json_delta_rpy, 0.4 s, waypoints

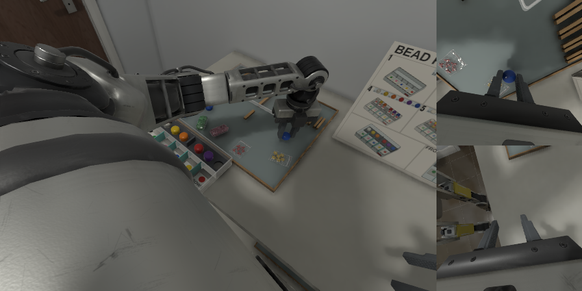R 350 -111 944, -4 50 -87, 100 8 0, 48. L 516 242 853, 1 0 -100, 80 -61 1, 28. Base. Head 50 53. Camera 88 57 1340, 39 46 -80, 77 -64 0

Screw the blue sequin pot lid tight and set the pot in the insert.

{"right": {"position": {"x": -0.1, "y": 0.1, "z": 0.0}}, "left": {"position": {"x": -19.1, "y": 65.7, "z": 40.1}, "rotation": {"roll": -0.4, "pitch": 0.2, "yaw": 20.5}, "grip": 0.00}}
